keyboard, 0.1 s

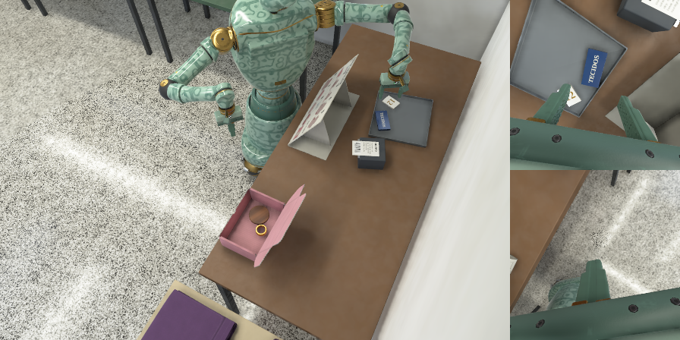R -213 1547 1135, 7 97 -25, -96 -1 -28, 0. L 475 1512 1276, 0 100 0, -100 0 -2, 70. Base. Camera 1715, -6 85 52, 100 7 0

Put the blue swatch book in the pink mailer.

L> f22 s1
